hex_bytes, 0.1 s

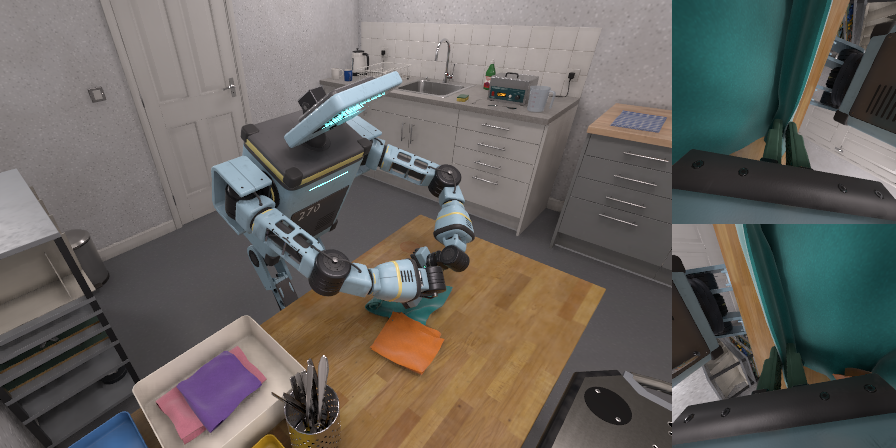R 118 855 883, -61 66 43, 55 75 -38, 9. L 206 858 1019, -68 56 47, -46 -83 32, 7. Base. Camera 1651, -2 54 84, 100 4 0

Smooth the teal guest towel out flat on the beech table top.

7F781B7E88298087FAEE68007E07DD800800800F23800800800
